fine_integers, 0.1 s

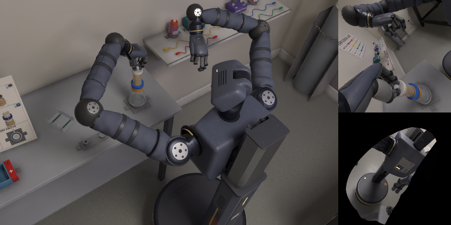R 371 -130 1062, 0 0 -100, -94 34 0, 44, tips 15 18 125, 23 76 125, 6 76 125, -10 40 66, -21 39 60. L 499 108 1052, 12 -3 -99, -1 100 -3, 7, tips 15 -32 124, 21 -54 126, 3 -54 126, -12 -47 122, -27 -50 109. Base. Camera -382 665 2063, 47 -41 -78, -58 -81 8
37075,-12998,106229,18021,-25728,-13,4369,1496,1756,12460,2337,7634,12548,648,7615,12506,-992,4011,6650,-2136,3933,5953,49888,10806,105181,-155,30195,-493,693,1479,-3223,12423,2146,-5426,12551,335,-5407,12604,-1248,-4733,12188,-2735,-4986,10945,0,0,0

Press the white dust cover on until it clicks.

37081,-12988,106216,18022,-25727,-7,4362,1493,1821,12403,2338,7617,12546,651,7609,12509,-994,4014,6664,-2105,3945,5896,49849,10778,105069,-142,30144,-546,0,1439,-4652,11938,2052,-4607,12244,419,-4692,12239,-1248,-4727,12189,-2711,-5044,10939,8,-7,-1
